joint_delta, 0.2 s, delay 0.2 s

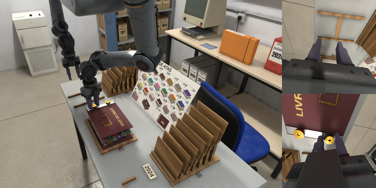R joints 21 -8 -119 80 -59 -64 -114, -31 78 112, 0 0 -100, -93 -38 0, 33. L joints -49 73 -54 116 14 -28 -19, -60 334 163, 0 -14 -99, 100 0 0, 41. Torso joints 719. Base. Camera -231 -797 773, 40 72 -57, 88 -48 0

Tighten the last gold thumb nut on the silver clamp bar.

R504496493499501505487467 L500501500500500500501500 B500500500
